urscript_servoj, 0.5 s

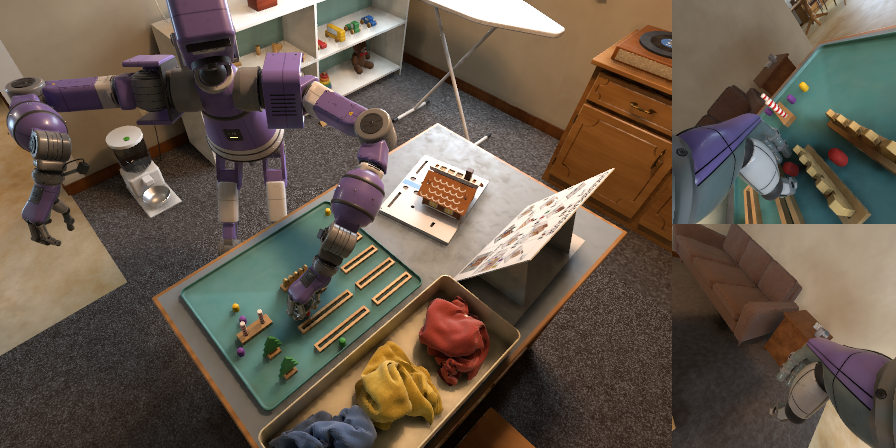R joints 138 86 -103 127 -119 79 -112, 458 -367 1001, 0 0 -100, 90 -43 0, 34, tips 15 22 125, 24 71 126, 6 71 125, -10 40 66. L joints -57 127 59 83 123 -28 -53, 596 244 848, 16 6 -98, -52 86 -3, 29, tips 15 -25 124, 24 -69 125, 6 -69 125, -10 -40 66. Torso joints 401. Base. Camera 1143 317 1816, -65 1 -76, 1 100 -1
servoj([2.4006, 1.5015, -1.7940, 2.2115, -2.0799, 1.3816, -1.9533]) # right
rq_move(166) # right
set_thumb([0.015, 0.022, 0.125]) # right
set_index([0.024, 0.071, 0.126]) # right
set_middle([0.006, 0.071, 0.125]) # right
set_ring([-0.010, 0.040, 0.066]) # right
servoj([-0.9921, 2.2214, 1.0332, 1.4507, 2.1403, -0.4800, -0.9296]) # left
rq_move(178) # left
set_thumb([0.015, -0.025, 0.124]) # left
set_index([0.024, -0.069, 0.125]) # left
set_middle([0.006, -0.069, 0.125]) # left
set_ring([-0.010, -0.040, 0.066]) # left
set_torso([0.401])
set_base([0.000, 0.000, 0.0000])

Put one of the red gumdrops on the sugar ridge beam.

servoj([2.4117, 1.5025, -1.7844, 2.2129, -2.0695, 1.3927, -1.9590]) # right
rq_move(165) # right
servoj([-0.9475, 2.2360, 0.9600, 1.4542, 2.2116, -0.4460, -0.9733]) # left
set_torso([0.397])
set_base([0.000, 0.000, 0.0005])
